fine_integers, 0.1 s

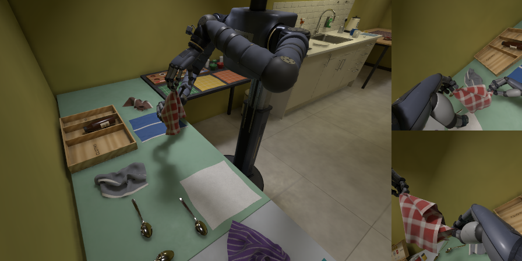R 519 -17 234, 37 92 -10, 88 -32 35, 0, tips 13 42 125, 20 51 126, 3 51 126, -12 47 122, -28 49 109. L 485 69 418, 0 0 -100, -100 4 0, 67, tips 15 -6 124, 21 -88 126, 4 -87 126, -13 -88 122, -27 -89 109. Base. Camera 820 684 732, -44 -66 -61, -84 54 2
51906,-1681,23407,-14338,-13932,-16555,0,1295,4217,12473,2026,5101,12575,338,5111,12576,-1237,4723,12192,-2761,4909,10940,48503,6857,41794,-21691,22670,-25,6669,1475,-576,12438,2082,-8772,12568,379,-8719,12574,-1273,-8801,12176,-2742,-8950,10912,0,0,0

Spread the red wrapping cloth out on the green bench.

51785,-2175,24022,-14344,-15424,-15663,0,1725,6150,11664,2006,3959,12136,457,4563,12327,-1237,4717,12193,-2753,4906,10940,48204,7787,41680,-21293,23046,-24,6647,1442,-516,12433,2082,-8763,12569,373,-8724,12504,-1273,-8874,12105,-2736,-8864,10939,1,0,4
